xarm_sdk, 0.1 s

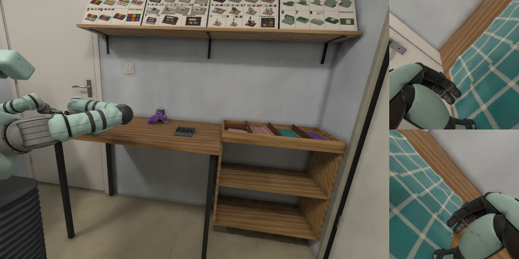R 618 -120 837, 24 0 -97, 97 0 24, 34, tips 12 16 105, 18 62 105, 4 62 105. L 620 114 837, 25 0 -97, -97 0 -25, 34, tips 13 -16 105, 18 -62 105, 3 -62 106. Base. Camera -382 -850 1158, 95 13 -27, 15 -99 6
right.set_servo_cartesian([618.1, -119.8, 837.5, 165.9, 0.1, 90.0])
right.set_gripper_position(357)
right.move_thumb(12.2, 15.6, 104.7)
right.move_index(17.6, 62.1, 105.2)
right.move_middle(3.6, 62.1, 105.1)
left.set_servo_cartesian([619.7, 114.1, 837.3, -165.4, 0.1, -89.9])
left.set_gripper_position(354)
left.move_thumb(13.2, -15.9, 104.6)
left.move_index(17.5, -62.0, 105.3)
left.move_middle(3.0, -62.1, 105.6)
base.move(0.0, 0.0, 0.0)

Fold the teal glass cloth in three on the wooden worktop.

right.set_servo_cartesian([613.0, -119.7, 841.9, 165.5, 0.1, 90.0])
right.set_gripper_position(356)
right.move_thumb(12.0, 15.2, 104.7)
right.move_index(17.6, 61.8, 105.1)
right.move_middle(3.6, 61.9, 105.1)
left.set_servo_cartesian([614.6, 114.3, 841.6, -165.0, 0.1, -89.9])
left.set_gripper_position(355)
left.move_thumb(13.6, -15.0, 103.8)
left.move_index(17.7, -61.8, 105.3)
left.move_middle(3.1, -62.1, 105.5)
base.move(-35.7, -0.2, 0.0)
